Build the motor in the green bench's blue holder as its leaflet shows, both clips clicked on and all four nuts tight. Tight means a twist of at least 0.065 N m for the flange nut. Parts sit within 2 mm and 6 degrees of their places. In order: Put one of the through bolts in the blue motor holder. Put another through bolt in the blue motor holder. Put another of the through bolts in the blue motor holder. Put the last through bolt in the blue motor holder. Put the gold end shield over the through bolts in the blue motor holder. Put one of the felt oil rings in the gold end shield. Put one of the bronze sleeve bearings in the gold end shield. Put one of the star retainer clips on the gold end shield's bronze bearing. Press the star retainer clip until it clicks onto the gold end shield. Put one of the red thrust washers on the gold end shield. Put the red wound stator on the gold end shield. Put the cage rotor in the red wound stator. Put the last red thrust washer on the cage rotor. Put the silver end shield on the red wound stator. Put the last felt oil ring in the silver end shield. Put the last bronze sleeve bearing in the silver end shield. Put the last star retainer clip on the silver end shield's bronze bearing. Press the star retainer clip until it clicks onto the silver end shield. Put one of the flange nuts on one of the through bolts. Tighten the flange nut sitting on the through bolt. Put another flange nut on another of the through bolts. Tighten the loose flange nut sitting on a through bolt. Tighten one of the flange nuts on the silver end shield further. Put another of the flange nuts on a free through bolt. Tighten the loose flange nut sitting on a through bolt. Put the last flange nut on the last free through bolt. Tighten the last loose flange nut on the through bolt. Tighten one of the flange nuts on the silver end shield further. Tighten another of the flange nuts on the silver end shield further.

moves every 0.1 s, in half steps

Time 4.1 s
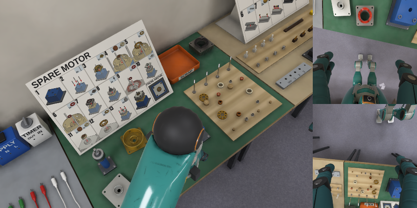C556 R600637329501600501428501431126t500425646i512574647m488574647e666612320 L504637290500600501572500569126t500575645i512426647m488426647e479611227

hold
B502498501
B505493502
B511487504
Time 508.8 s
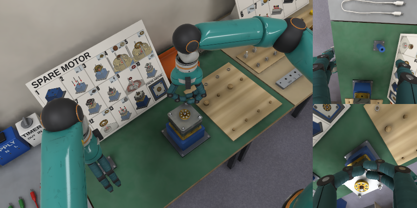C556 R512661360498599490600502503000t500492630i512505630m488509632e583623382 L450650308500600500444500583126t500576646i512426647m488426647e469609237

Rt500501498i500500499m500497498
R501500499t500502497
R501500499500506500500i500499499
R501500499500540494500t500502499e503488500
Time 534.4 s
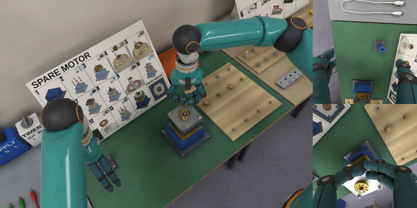C556 R512662360498599490600502503000t500492629i512505630m488509631e583623382 L450651308500600500444500583126t500576646i512426647m488426647e469608237

R501500499498542496500i500498499
R504500498500578492500i500499500m500496498
R505498497498594490500
R504498496498598490500i500499500m500495498e506488503
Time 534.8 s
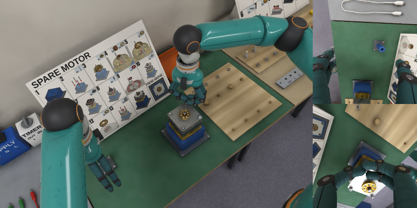C556 R513662360498599490590497457000t500493629i512504629m488509631e584622382 L450650308500600500444500583126t500576646i512426647m488426647e469608237

R501498496498598490500t500503498 Le499506501
R501500496500586492500t500502499m500496498
R499500499500518497500t500501500m500498499e501494499
R496500502500444506500t500499500i500501500m500501500
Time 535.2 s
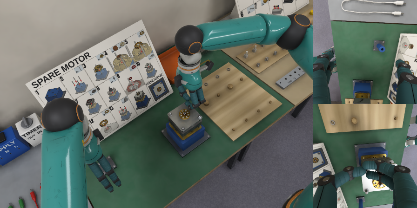C556 R513662360499599490559493419000t500493629i512504629m488509631e585620382 L450650308500600500444500583126t500576646i512426647m488426647e469609237

R495500503502408510500t500497500i500503500m500503500
R493502502502400510500t500496500i500504500m500504500
R493500502502400510500t500496500i500504500e491504498
R496500502502408510500t500496500i500503500
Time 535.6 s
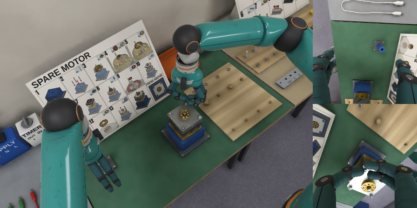C556 R512662360499599490597499477002t500490628i512507629m488512631e583622382 L450651307500600500444500583126t500576646i512426647m488426647e469609237

R497500503500442506500t500497501
R499502501500478503500i500503501
Ri500503501m500500499
Ri500503501
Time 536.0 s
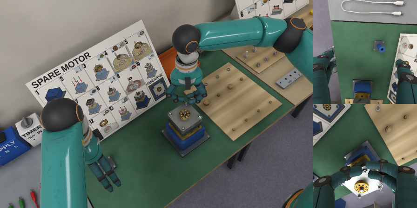C556 R512662360498599490600502503007t500487629i512510630m488513631e583623382 L450650308500600500444500583126t500576646i512426647m488426647e469609237

hold
hold
R501500499t500504500i500496500m500496500
Rt500505500m500495500
Ri500496500
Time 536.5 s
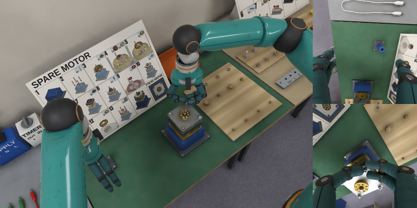C556 R512662360498599490600502503002t500490629i512509630m488510631e583623382 L450650307500600500444500583126t500576646i512426647m488426647e469609237

Rt500499500i500496500m500495500
R500500500500506497500t500500499i500501500m500499499
R501500499500540494500t500502498i500500499m500498498
R504500498498578493500t500505497i500499499m500498498
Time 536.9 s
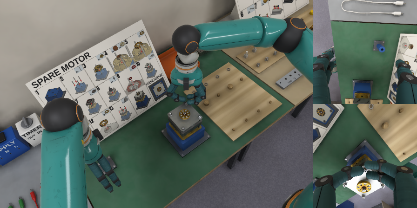C556 R512662360499599490598500483002t500489629i512507630m488509631e583623382 L450650307500600500444500583126t500576646i512426647m488426647e469609237

R504500498500594492500t500506497i500497499m500496498e510488504
R504500498498598490500t500505497
R505500497498598490500m500494497
R504500496498586490500t500503499m500496498e504490498
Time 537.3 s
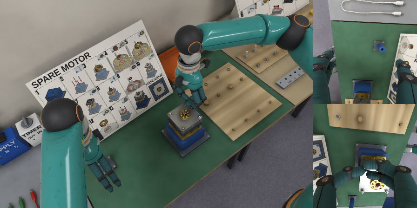C556 R513662360498599490562493422000t500491628i512505629m488510631e584621383 L450650308500600500444500583126t500576646i512426647m488426647e469608237

R499500499500518497500t500501500m500499499
R496500502500444506500t500498501i500502500m500501500
R495500503502408510500t500496500i500503500m500503500
R495502503502402510500t500496500i500504500m500504500e496506499
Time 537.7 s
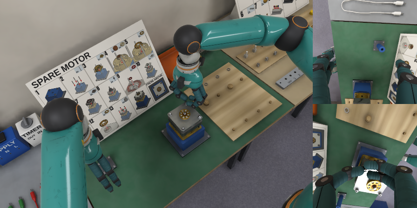C556 R512662360498599490587496452002t500489629i512507629m488511631e584622382 L450650308500600500444500583126t500576646i512426647m488426647e469609237

R496500502502402510500t500497500m500502500
R496500502502408510500t500504501i500498502m500495500
R497502503500442506500
R499500501t500505500m500494499
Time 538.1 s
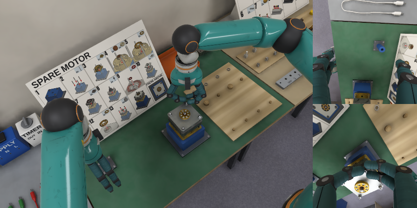C556 R512662361499599490600502503000t500491630i512506631m488509632e583623382 L450651307500600500444500583126t500576646i512426647m488426647e469609237

Rt500500499i500501500m500499499
R500500497500500500500t500502498i500499499m500497498
Rt500504497i500498498m500496497
R500500500500506500500t500505497i500497498m500495497
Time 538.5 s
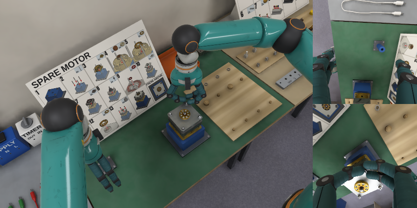C556 R512662360499599490600502502000t500491630i512505629m488509631e583623382 L450650308500600500444500583126t500576646i512426647m488426647e469609237

R503500500500540497500
R504498498500578492500t500505497i500498499m500494497e507486504
R505498497498596490500
R505498497498598490500
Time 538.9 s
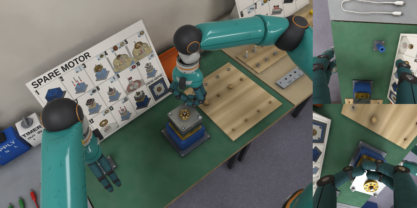C556 R513662360498599490585496448000t500491629i512503628m488510632e584622382 L450650308500600500444500583126t500576646i512426647m488426647e469609237

R504500496498598490500m500493496
R503500497498584490500t500504498m500495497e504488498
R500500500500516497500t500501499m500498499
R497500503500444506500t500499500i500501500m500501500
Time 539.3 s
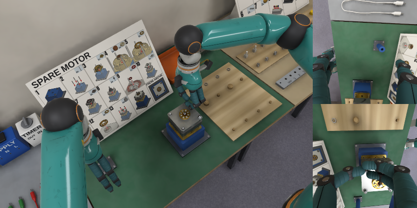C556 R513662360499599490565493424000t500492629i512503628m488510632e585620382 L450650307500600500444500583126t500576646i512426647m488426647e469608237

R495500503502410510500t500497500i500503500m500502500
R495500503502402510500t500496500i500504500m500504500e493506499
R496500502502402510500t500496500i500504500
R496500502502408510500t500505500i500499502m500494499
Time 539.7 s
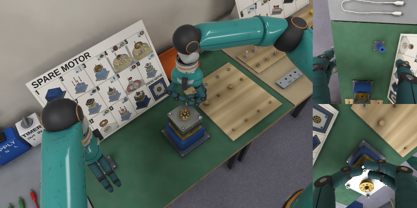C556 R512662360498599490599500486005t500488629i512507628m488513632e583622382 L450650307500600500444500583126t500576646i512426647m488426647e469609237

R496500502502442507500t500506500m500494499
Rm500494499
R500500500t500500499i500501500m500498498
R500502500500500500500t500502497i500500499m500496497
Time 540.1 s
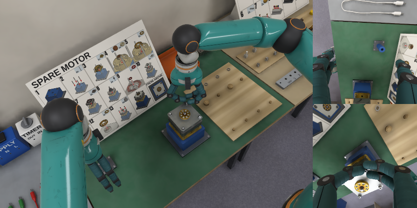C556 R512662360498599490600502503000t500491630i512505630m488510632e583623382 L450650307500600500444500583126t500576646i512426647m488426647e469609237

Rt500504496i500499498m500495496
R500500500499506499500t500505497i500497499m500495497
R503500500498540496500i500498499
R504500498500578492500m500494497e504486501
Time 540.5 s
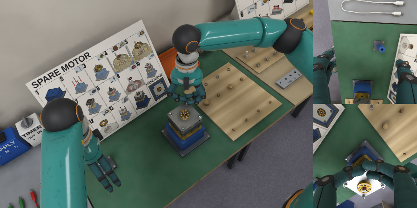C556 R512662360498599490598500483000t500491629i512503629m488510631e583623382 L450650308500600500444500583126t500576646i512426647m488426647e469609237

R505500497498596490500t500505497
R505498497498598490500i500499500
R505498497498598490500e507490501
R503500497500584492500t500504498m500495497
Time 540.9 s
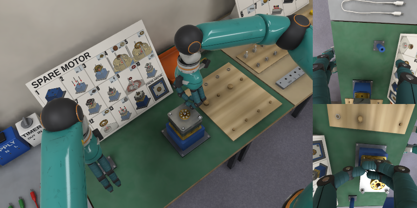C556 R513662360498599490562493422000t500492629i512503629m488510632e584621383 L450650308500600500444500583126t500576646i512426647m488426647e469609237

R499500499500516497500t500501499m500498499
R497500503500444506500t500499500i500501500m500501500
R495500503500410508500t500497500i500503500m500502500e497506500
R496500502502402510500t500496500i500504500m500504500
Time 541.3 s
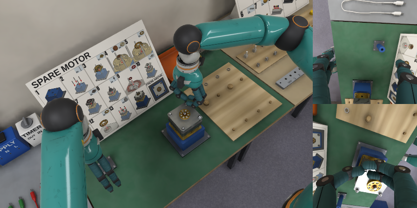C556 R512662360499599490587496452001t500490629i512504629m488511632e584622382 L450650308500600500444500583126t500576646i512426647m488426647e469608237

R496500502502402510500t500496500i500507500m500502499
R496502502502408510500i500506501
R496500502502442507500i500505501e500502500
Ri500503501
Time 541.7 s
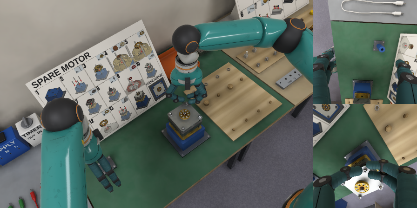C556 R511662360498599490600502503007t500487629i512511629m488513631e583623382 L450651308500600500444500583126t500576646i512426647m488426647e469609237

R500498500500498500500i500502501m500499500
hold
R500502500500498500500
R500502500500494500500
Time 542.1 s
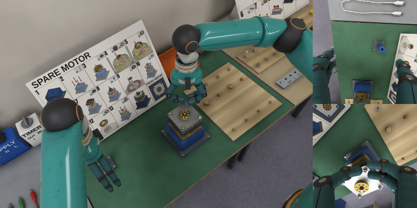C556 R512662360498599490600502504008t500487629i512512630m488512631e583623382 L450650308500600500444500583126t500576646i512426647m488426647e469609237

R501500499500490500500t500504500i500496500m500496500
Rt500505500m500495500
Ri500495500m500495500
Rt500499500i500495500m500495500
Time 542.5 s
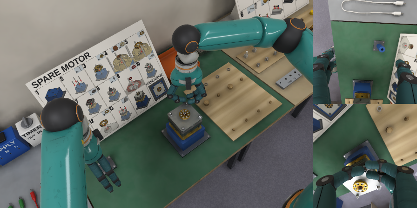C556 R512662360499599490600502508001t500490630i512508630m488509632e583623382 L450650307500600500444500583126t500576646i512426647m488426647e469609237

R500502500500506500500t500500499i500501500m500499499
R501502499498542496500t500502498i500500499m500498498
R504500498500580492500t500505497i500499498m500497497
R506500500498598490500t500506497i500497498m500496497e509486502
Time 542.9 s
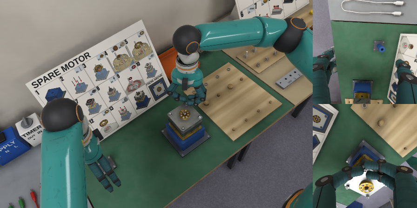C556 R512662360499599490595498469001t500490629i512507629m488509631e583623382 L450650307500600500444500583126t500576646i512426647m488426647e469609237

R504500498498602490500t500505497m500495497
R505500497498604490500m500494497
R504500496498590490500t500503498m500495497
R500500500500520497500t500501499m500498499e501494499 Le501500499
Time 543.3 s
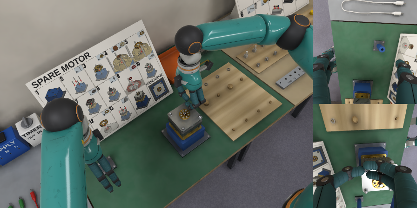C556 R513662359498599490556492417000t500491629i512505628m488510632e585621383 L450650308500600500444500583126t500576646i512426647m488426647e469608237

R497500503502444504500t500499500i500502500m500501500
R497500503502408510500t500497500i500503500m500502500
R495500503502402510500t500496500i500504500m500504500
R495500503502402510500t500497500i500504501m500503500e496508499
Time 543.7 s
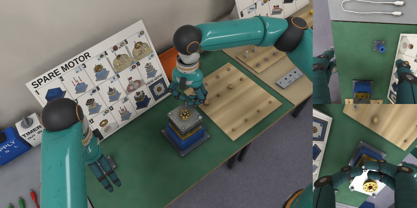C556 R512662360499599490595498469005t500488629i512508628m488512631e583622382 L450650308500600500444500583126t500576646i512426647m488426647e469608237

R496500502502408510500t500505500i500498502m500494499
R497500500500442506500i500498502m500494499
Ri500497501m500494499
Rt500500499i500501501m500498499
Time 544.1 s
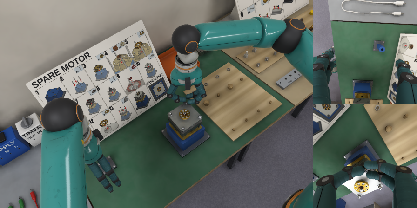C556 R512662360499599490600502503000t500491630i512506630m488510632e583623382 L450650307500600500444500583126t500576646i512426647m488426647e469608237

Rt500502498i500500499m500497497
Rt500504497i500498499m500495497
R500500500500506500500t500505497i500497498m500495497
R503500500500540497500
